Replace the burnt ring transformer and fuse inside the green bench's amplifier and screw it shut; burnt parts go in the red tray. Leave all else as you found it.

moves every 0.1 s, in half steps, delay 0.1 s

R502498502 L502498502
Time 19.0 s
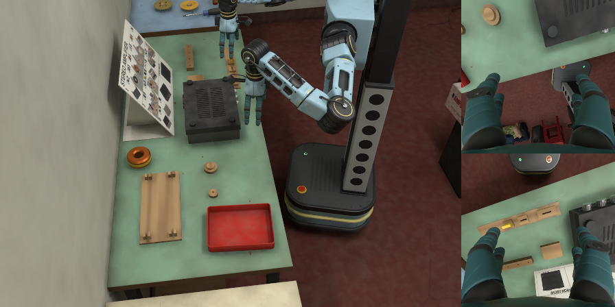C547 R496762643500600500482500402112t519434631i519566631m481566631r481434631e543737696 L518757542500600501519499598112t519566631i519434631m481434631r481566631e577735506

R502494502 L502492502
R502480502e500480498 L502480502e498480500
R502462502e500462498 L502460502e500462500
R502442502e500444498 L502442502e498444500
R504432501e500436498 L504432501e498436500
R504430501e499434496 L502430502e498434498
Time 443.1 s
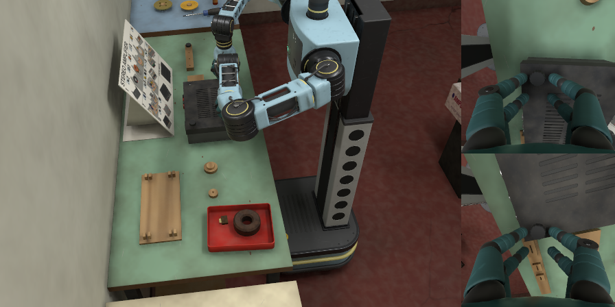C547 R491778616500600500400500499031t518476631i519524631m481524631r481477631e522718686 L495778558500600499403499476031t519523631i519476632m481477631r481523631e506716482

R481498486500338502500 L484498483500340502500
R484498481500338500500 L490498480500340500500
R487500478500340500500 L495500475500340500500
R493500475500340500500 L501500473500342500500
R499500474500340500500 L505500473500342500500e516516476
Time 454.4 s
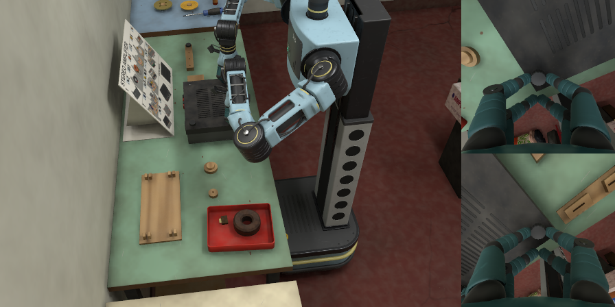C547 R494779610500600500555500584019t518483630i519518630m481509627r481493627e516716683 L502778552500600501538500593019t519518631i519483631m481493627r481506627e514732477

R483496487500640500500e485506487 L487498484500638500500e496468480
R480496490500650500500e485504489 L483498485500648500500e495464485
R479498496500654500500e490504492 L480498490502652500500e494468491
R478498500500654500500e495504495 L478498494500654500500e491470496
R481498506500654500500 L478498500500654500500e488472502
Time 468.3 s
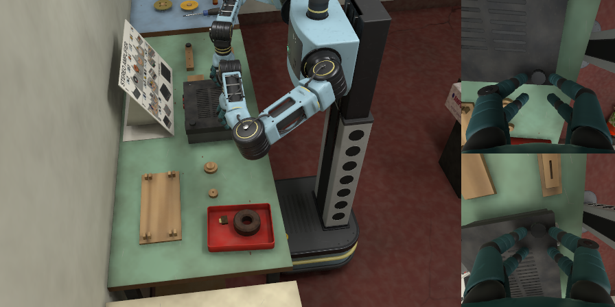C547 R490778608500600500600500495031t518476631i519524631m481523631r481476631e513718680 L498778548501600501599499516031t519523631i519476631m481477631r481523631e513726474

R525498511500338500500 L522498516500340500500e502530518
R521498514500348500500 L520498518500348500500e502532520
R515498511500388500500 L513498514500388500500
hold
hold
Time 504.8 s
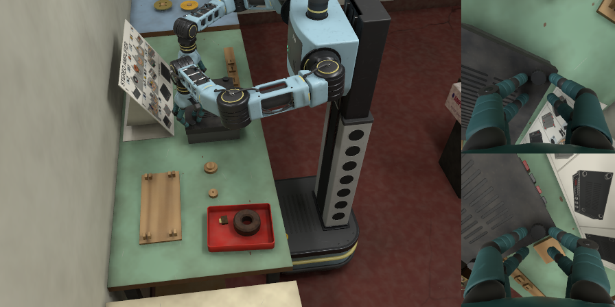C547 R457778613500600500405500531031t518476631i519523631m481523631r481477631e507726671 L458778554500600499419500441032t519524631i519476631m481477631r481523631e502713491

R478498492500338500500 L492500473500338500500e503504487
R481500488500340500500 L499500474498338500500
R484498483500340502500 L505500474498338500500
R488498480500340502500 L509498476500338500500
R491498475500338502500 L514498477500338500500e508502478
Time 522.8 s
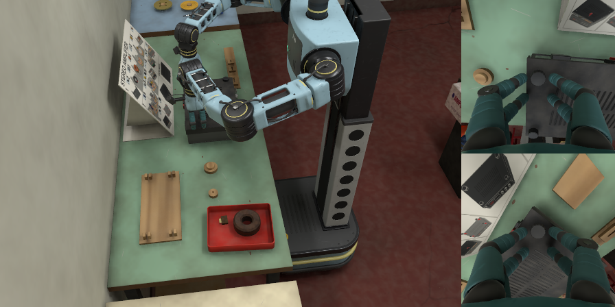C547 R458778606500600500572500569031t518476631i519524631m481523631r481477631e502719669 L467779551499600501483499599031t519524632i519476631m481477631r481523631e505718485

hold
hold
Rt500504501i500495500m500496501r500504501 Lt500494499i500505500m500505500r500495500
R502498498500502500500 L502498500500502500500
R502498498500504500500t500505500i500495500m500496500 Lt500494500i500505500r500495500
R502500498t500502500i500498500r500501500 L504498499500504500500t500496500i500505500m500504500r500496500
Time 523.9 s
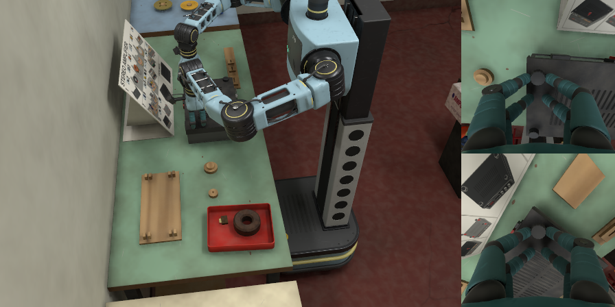C547 R458779606500600500573500568019t518483630i519518631m481510628r481489628e502719668 L467778551499600501484499599019t519518631i519482631m481488629r481512629e505718485

R497498495500550500500 L502498491500550500500i500513496m500504499r500496499
R491498494500584500500t500508498m500498500r500502500 L501498485500584500500e502492491
R484498493500616502500 L498498480500616500500e502486489
R480498494500638502500 L494498479500640500500e502484489
R479496498500648500500 L487498478502650500500e502484489
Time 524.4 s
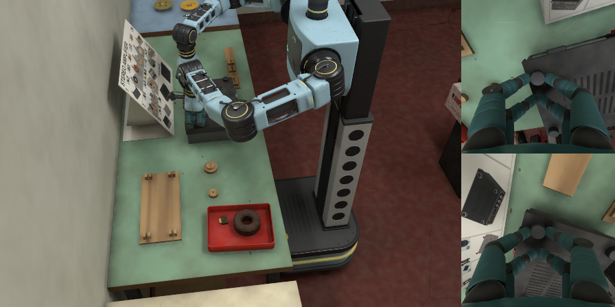C547 R457778605501600500594500534019t518483631i519518631m481507627r481493628e501720667 L467778549500600501525499597019t519517630i519482631m481493627r481507627e506717483

R478498504500652500500i500488496m500499500r500501500 L484498481502654500500
R479498508500654500500t501507498i500489497m500501500r500500499 L481496486500656500500
R482498514500656500500i500490497r500499500 L478498492500656500500
R485498517500656500500t500506498i500491497m500502500 L477498497500658500500
R490500520500656500500t500506498r500498501e502504502 L478498502500656500500e491492518
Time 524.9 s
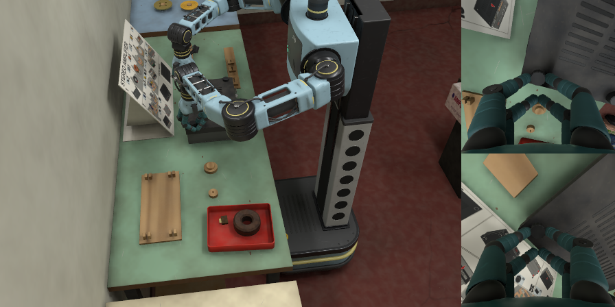C547 R453778606500600500578500437019t519482631i519518631m481507628r481492628e500722665 L464778545501600501596499528019t519517631i519482631m481493627r481507628e506715482

R496500521500654500500r500499501 L479498508502656502500e490490520
R500498522500654500500t500508497i500489496m500498500r500501500 L480498514502656502500e490490522
R507498523500654500500t500509497i500488496m500496499r500503499 L483498518502658502500e491496524
R511498522500656500500t500510497 L490498520500658500500e490498529
R516498519500656500500 L495498526500656500500e490494529
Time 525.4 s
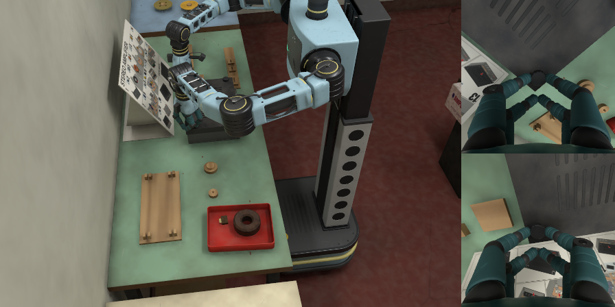C547 R452778609500600500494500400019t518482631i519517631m481508628r481492628e502723667 L459778545501600500578499437019t519518631i519483631m481493627r481507628e504714485

R520498516500656500500t501509497i500489496m500499500 L499498527500656500500
R523498512500654500500 L503498526500656500500
R524498507500654500500t501507498i500491497m500501501r500499500 L509498525500656502500
R525498503500654500500m500502500 L513498522500656502500
R528498498500656500500t500506498i500492497 L518498519502656500500e496494511
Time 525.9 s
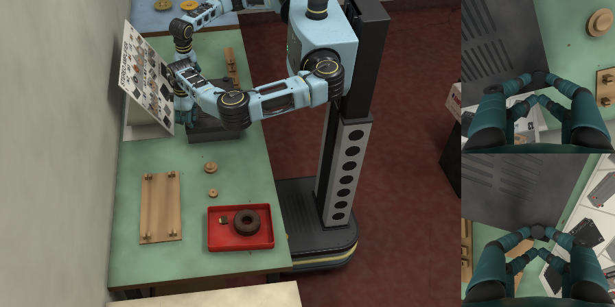C547 R454779612500600500406500467019t518482631i519517631m481507628r481492628e505725670 L457778551501600499472499404019t519518631i519483631m481493627r481507628e503713490

R527498492500656500500m500502500r500499500 L522500516502658500500
R526498487500656500500t500507498i500491497m500501500e504510499 L525498511500656500500
R523498483500654500500t500508497i500488496m500497499r500502499e501510496 L528498507500656500500
R518498480500654500500t500509497i500487496m500496499r500504499 L529498502500656500500
R516498476500654500500i500487495 L528500496500656500500
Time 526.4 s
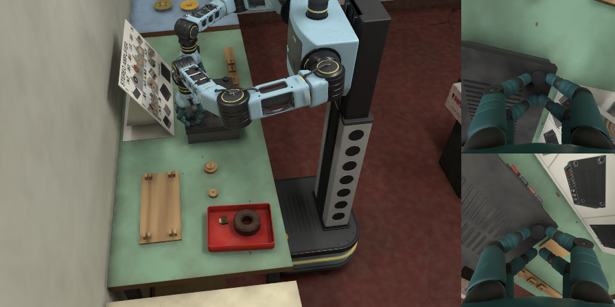C547 R458779612500600500425500566019t518483631i519518631m481509628r481491628e507727671 L460778555499600499402499479019t519518631i519483631m481493627r481507628e502712491

R511498473500656500500 L527500490500656500500
R505498474500648500500t501508497m500499499r500501499 L522500489500648500500e503494487
R502498481500608500500t501506498i500489496m500501500r500499500 L516500491500610500500
R502498487500562502500i500490496
Rt500505499i500490497m500501501r500499501 L505498497
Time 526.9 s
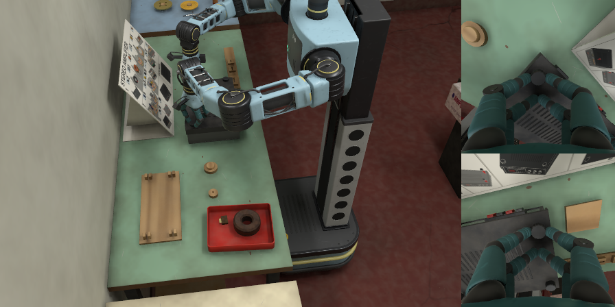C547 R459779608501600500515500599019t519483631i519518631m481507627r481493628e506731668 L465779554499600500430499571019t519517631i519482631m481493627r481507628e503711488

Rt500506498i500488496m500499500r500501500
Ri500487495m500498499r500502499
Ri500488496m500499499r500501499
Rt500504499i500491498 Lt500494498i500510496m500501499r500499499
Rt500501499i500497499m500501500r500499500 Lt500498500i500503499m500501500r500499500
R502498500500498500500t500499500i500501500m500501501r500499501 L502498500500496500500t500501500i500499500m500499500r500501500
R502498502500494500500t500497500i500503500m500504501r500496501 L502498500500494500500t500503500i500497500m500497500r500503500
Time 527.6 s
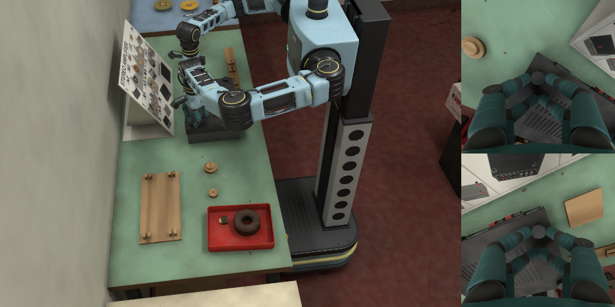C547 R459779607500600500526500597020t519483631i519519631m481507627r481492627e506731668 L465779553499600500439499579019t519517631i519482631m481493627r481507627e503711487

R502498502500484500500t500495500i500505500m500506501r500494501 L500498502500484500500t500505500i500495500m500495500r500505500
R502498510500444500500t500493500i500506500m500511502r500489502 L495500505500444500500t500507500i500494500m500489502r500512502
R501498516500398500500t500496500i500502500m500511502r500489502 L487500509500398500500t500503500i500497500m500488503r500512503
R498498521500364500500m500510502r500491502e503478516 L481500508500362500500m500490503r500510503e491506518
R495498524500348500500r500494501e501476516 L479500506500346500500t499499500m500493502r500507502e494504520
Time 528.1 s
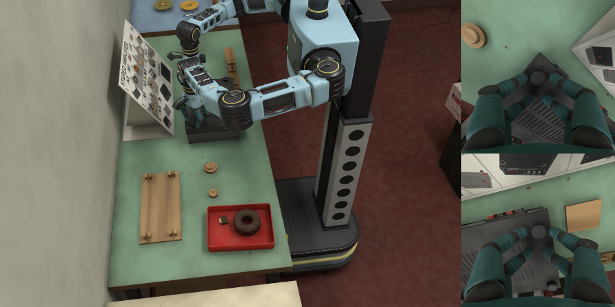C547 R459778608500600500502500600032t519476631i519525631m481517629r481483630e507731669 L464778554499600500421499562032t519524631i519476631m481484629r481516629e503712488

R490496522500342500500e498476513 L478500500500340500500e495502515
R486498519500340500500 L479500496500338500500
R482498514500338500500 L480498492500338500500
R477498509500338500500 L481498486500338500500m500499500
R478498504500338500500 L484498481500338500500e502506498
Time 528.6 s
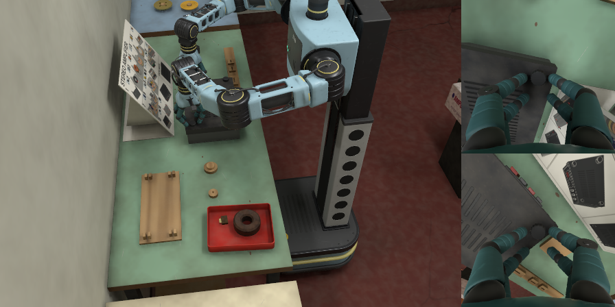C547 R457778612500600500413500550031t519476631i519524631m481523631r481477631e507726671 L459779554500600499408500460031t518523631i519476631m481477631r481523631e502713491

R477498499500340500500 L485498477498338500500e503500493
R478498492500340500500 L491498475498338500500e504498489
R481500486500340500500 L497498474498338500500e505504487
R482498481500338500500 L505498473500338502500e506506480
R485498478500338502500 L509498474500338502500e509506476
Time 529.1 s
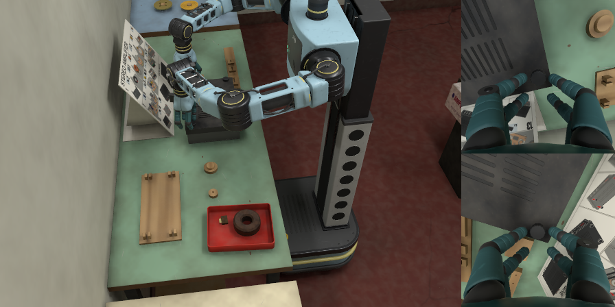C547 R453778612500600500416500445031t519476631i519524631m481523631r481477631e504725669 L457778549501600499495499400031t518523631i519476631m481477631r481523631e503713489

R491498475500338502500 L516498476500338500500e509504476
R497498474500340502500 L520498480500338500500e509502476
R503498475500340500500 L525498483500338500500
R507498474500340500500 L528498488500338500500
R513498475500338500500e490490490 L527498494500338500500
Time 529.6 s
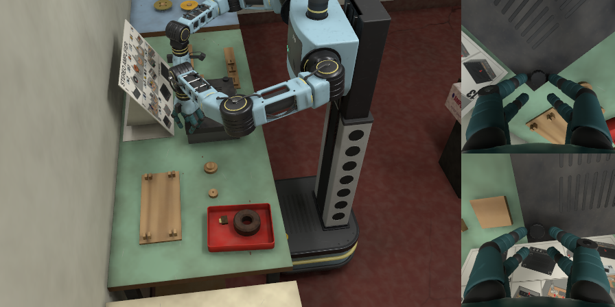C547 R452778608500600500511500401031t519476631i519524631m481523631r481477631e501723666 L460778545501600500587499451031t518523631i519476631m481477631r481523631e505714484

R516498478500338500500e493488493 L528500498500338500500
R521498483500338500500e496486499 L526498505500338500500
R524498489500340500500 L525498511500338500500
R527498494500340500500 L522500516500338500500e499510506
R531500500500340500500 L519500521500338500500e498512511
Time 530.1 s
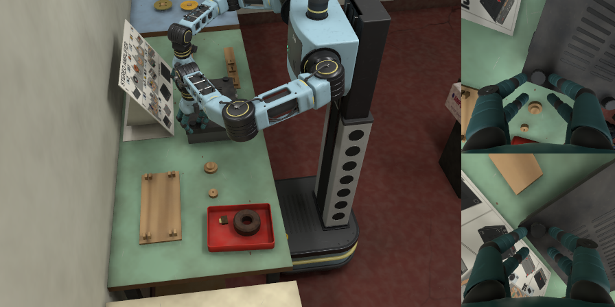C547 R454778605500600500594500465031t519476631i519524631m481523631r481477631e500721665 L465778546500600501583499556031t518523631i519476631m481477631r481523631e506716482

R529500504500340500500 L513500524500338500500e495508515
R526500507500348500500 L509498525500346500500
R518500507500388500500 L506498517500386500500
R509498504500434500500
hold
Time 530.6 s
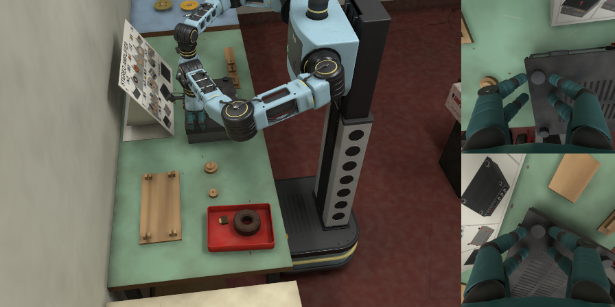C547 R458778605500600500582500557031t519476631i519524631m481523631r481477631e502719668 L467778550500600501500499600031t518523631i519476631m481477631r481523631e505718484

hold
hold
hold
R504500499500502500500t500505500i500494499m500496500r500504500 L502500500t500496500i500505500m500505500r500495500
R504500499500504500500
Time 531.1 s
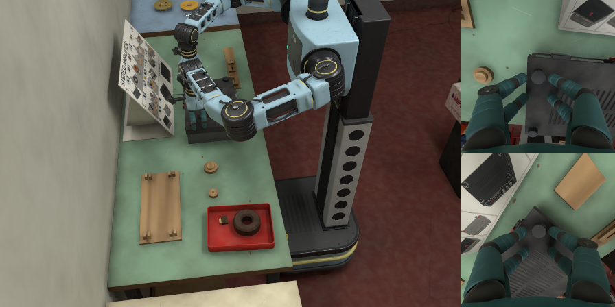C547 R458778606500600500570500572031t519476631i519524631m481523631r481477631e502719668 L467778551500600501482499598031t518523631i519476631m481477631r481523631e505718485

L502500500500502502500t500496500i500505500r500495500
R502498500500504500500t500504500i500496500m500496500r500504500 L502500500500504502500t500496500i500505500m500504500r500496500
R502498500500504500500t500501500i500499500m500499500r500501500 Li500505499m500505499r500495499
R502498500500506500500t500504499i500493498m500494498r500506498 L502500498500506500500t500494498i500511496m500510496r500490496
R502498500500508500500t500508497i500487495m500489496r500511496 L502500498500508500500t500492497i500515494m500513495r500487495
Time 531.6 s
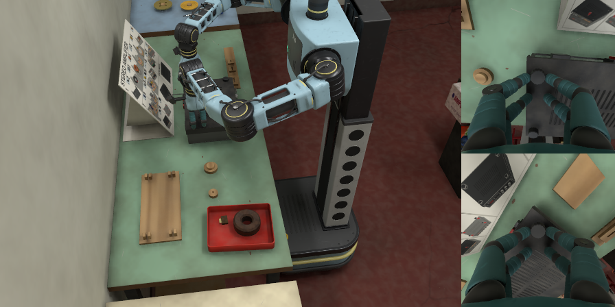C547 R458778606500600500571500570022t519481631i519519631m481518631r481482631e502719668 L467778551499600501483499599021t518518631i519481631m481483631r481517631e505718485

R500498498500516500500t500510496i500484494m500486495r500514495 L501500496500516500500
R497498496500530500500m500490496r500510496 L503500493500530500500t500491497i500516494m500508497r500492497
R495498495500550502500t500511496i500484494m500493497r500507497 L502500491500550500500
R491498494500582502500m500496499r500504499 L499500486500582500500t500490497
R485498495500614500500 L496500482500614500500e502490491
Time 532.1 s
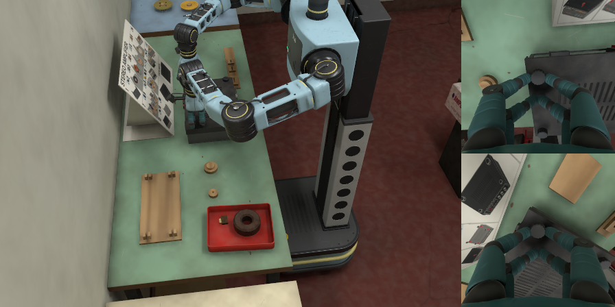C547 R458779605501600500581500559018t519483630i519517630m481507627r481493626e502720668 L467778550499600501498499600018t518517630i519482631m481493627r481506627e506718484

R481498496500636500500 L492498481500636500500i500517494m500505498r500495498e502484489
R480498500500646500500 L488498480500646500500e500482492
R478498504500650500500e491504487 L484498483500650500500
R479496508500650500500 L481498488500650500500i500515495m500504499r500496499
R482496514500650500500 L478498492500652500500t500491497i500514495m500503499r500497499
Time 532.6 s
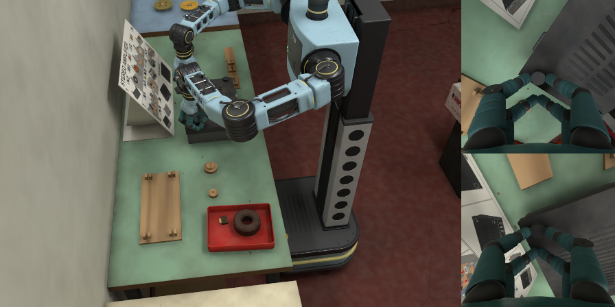C547 R454779605500600500594500467018t518483630i519517630m481506627r481493627e500721666 L465778546501600501581499558018t518517631i519483631m481494627r481506627e506716482

R487498517500650500500 L477498497500652500500t500492497i500513495m500502499r500498499
R490498520502652500500 L478498502500652500500i500512496m500501500r500499500
R495498524502652500500 L479498508500650502500t500493498i500511497e491490518
R501498524500652500500 L482498512500650502500r500499500
R507498523500652500500e511504512 L485498515500652502500i500511496
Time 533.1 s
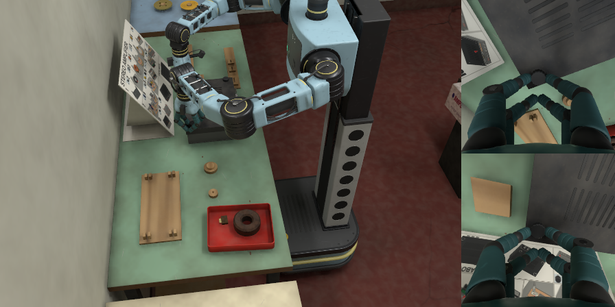C547 R451779608500600500520500402018t518483630i519517630m481506627r481493627e501723666 L460778545501600500592499460019t518518631i519483631m481493628r481507628e505715484

R511498522500652500500e511502512 L488498519500652500500i500510497m500500499r500499500
R514498520500650500500 L492498520500652500500t501493498i500509497m500499500r500501500
R520498516500650500500 L497498523500652500500t501494498i500508497m500498500
R523498514500650500500 L501498524500652500500r500502500
R526498509500652500500 L507498525500652500500t500494498r500501500e494498522
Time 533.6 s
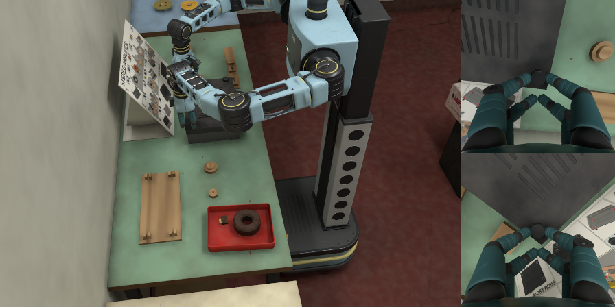C547 R453779612500600500426500433018t518483630i519517630m481506627r481493627e504724669 L457778549501600499513499401019t519518631i519482631m481491628r481508628e503713488

R526498505500644500500 L511498522500644500500t500492497i500511496m500502499r500498499e494496520
R521498502500606500500 L511498516502606500500t499490496i500513495m500505498r500495498e496492511
Lt499489496i500514495m500506498r500494497e497496507
Li500515495
R504498497500508500500 L504498501500508500500i500515494m500505498r500495498
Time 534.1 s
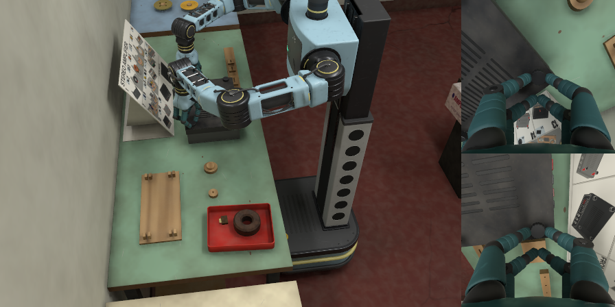C547 R456779613500600500400500502018t518483630i519517630m481506627r481493627e506726671 L457778552500600499441499419018t519518631i519483631m481493627r481506627e502713491

hold
Li500514495m500504499r500496499
hold
Lm500504498r500496498
R504498497500506500500 L504498499500506500500i501515494m500505497r500495497
R505498497500514500500 L504500501500514500500i501515494
R507496496500526500500 L507500503500526500500i501515494
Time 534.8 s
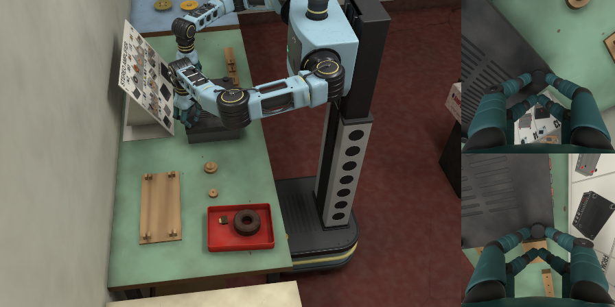C547 R456779613500600500400500504018t518483630i519517630m481506627r481493627e506726671 L457778552500600499439499420018t519518631i519483631m481493628r481506628e502712491

R507496496500538500500e500496500 L507498503500538500500
R511496494500548500500t501510497i499484494m500496498 L509498504500548500500
R511496494500556500500i499484494 L509498504500554500500
R513498493500558500500i499484494 L511500504500558500500
R511498494498558500500i498484494 L511500504500558500500
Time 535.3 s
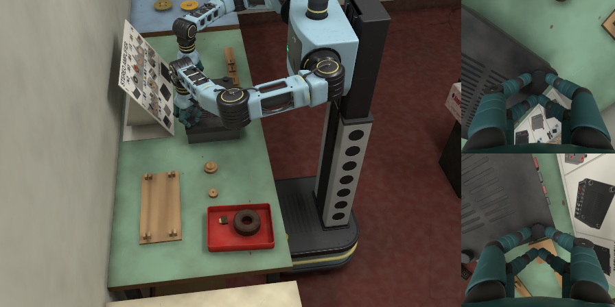C547 R457779613500600500404500529018t518483630i519517631m481506627r481493627e507726671 L458779553500600499421499438018t519518631i519483631m481494627r481506627e502712491

R509498494500542500500i498484493 L509500502500542500500
Ri498483493
Ri498483493 L504500497500510500500
R504498499500504502500i498484493
Ri498484493
